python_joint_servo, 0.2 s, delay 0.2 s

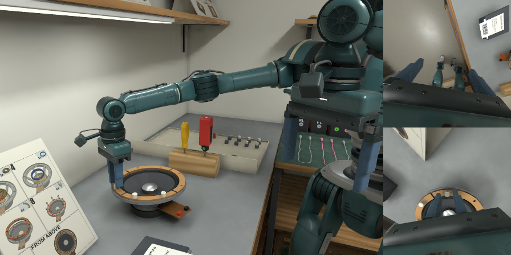R joints 76 36 -78 39 82 -83 -4, 605 -394 120, 0 4 -100, 11 -99 -4, 28. L joints 102 32 -83 96 -79 101 -115, 457 120 335, 0 0 -100, 0 -100 0, 110. Torso joints 468. Base. Camera 852 353 524, -53 -79 -30, -83 55 2
right.servo_j([1.329, 0.627, -1.358, 0.680, 1.435, -1.456, -0.069])
right.gripper.move(0.028)
left.servo_j([1.772, 0.565, -1.457, 1.676, -1.375, 1.771, -2.001])
left.gripper.move(0.110)
torso.move(0.468)
base.move(0.000, 0.000, 0.000)

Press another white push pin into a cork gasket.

right.servo_j([1.324, 0.804, -1.331, 0.913, 1.438, -1.505, 0.021])
left.servo_j([1.773, 0.564, -1.456, 1.676, -1.375, 1.771, -2.000])
